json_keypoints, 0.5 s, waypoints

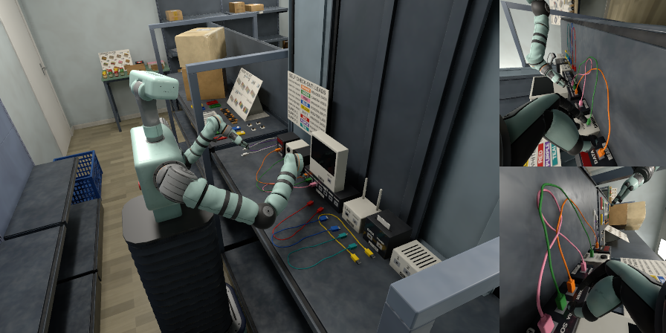R 594 -61 83, 64 0 -77, -1 100 -1, 14, tips 13 21 104, 13 58 105, 6 36 62. L 436 258 117, 67 17 -72, -25 97 0, 14, tips 13 -21 104, 13 -58 105, 5 -37 62. Base. Camera -10 -1087 882, 27 80 -53, 93 -36 -7
{"right": {"points": [517.2, -61.1, 175.3, 593.9, -78.0, 83.0, 593.4, -44.1, 82.6], "thumb": [13.4, 20.8, 104.0], "index": [12.5, 58.2, 105.4], "middle": [5.7, 36.4, 61.6]}, "left": {"points": [355.6, 237.7, 203.3, 431.7, 275.0, 116.6, 440.1, 241.8, 116.5], "thumb": [12.9, -20.7, 104.0], "index": [13.0, -58.5, 105.0], "middle": [5.1, -36.6, 61.8]}, "base": [0.0, 0.0, 0.000]}

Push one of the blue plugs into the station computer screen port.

{"right": {"points": [511.2, -61.2, 182.0, 587.6, -77.3, 89.4, 587.3, -43.6, 89.4], "thumb": [13.5, 20.4, 104.0], "index": [12.4, 57.9, 105.4], "middle": [5.6, 36.7, 61.6]}, "left": {"points": [356.1, 237.9, 203.1, 432.0, 275.4, 116.3, 440.5, 241.9, 116.2], "thumb": [12.7, -20.7, 104.0], "index": [12.5, -58.9, 105.1], "middle": [4.7, -37.0, 61.8]}}
